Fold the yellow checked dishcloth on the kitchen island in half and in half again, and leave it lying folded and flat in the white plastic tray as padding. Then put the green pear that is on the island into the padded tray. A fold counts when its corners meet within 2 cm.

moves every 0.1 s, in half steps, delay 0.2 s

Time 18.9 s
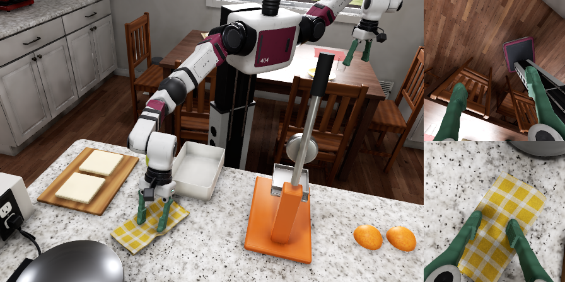C536 R470672389485593467410502544044e477612466 L647611547500600500415500447100e654542605

R511510510509538494500
R511508510509536496500
R510498508507530496500
R508484506505522497500
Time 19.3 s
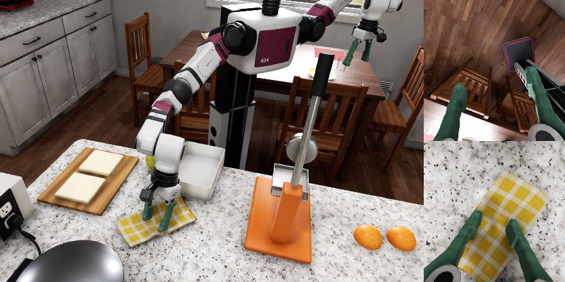C536 R472672391481595477426501567044e482610462 L647611547500600500415500447100e654542605

R504468507502500500500
R502458510500480500500
R503464514500468500500
R503472514500464500500
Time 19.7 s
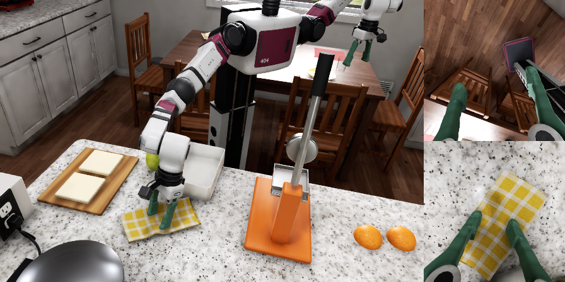C536 R474667392480596481431500572045e479609463 L647612547500600500415500447100e653542605

R503480512498464500500
R502484510498464500500
R502484510500462500500
R503482512500464500500
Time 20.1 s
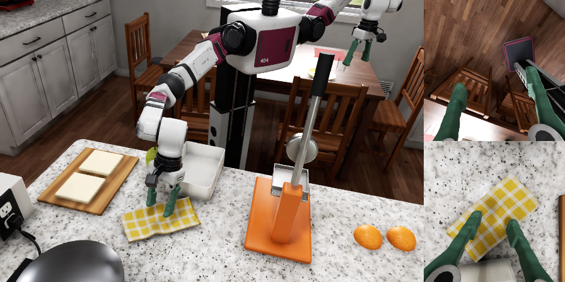C536 R474661395486596476414500552045e472608468 L647611547500600500415500447100e653542605

R503482514500464500500
R503482512498464500500
R503482512498464500500
R505484513500464500500
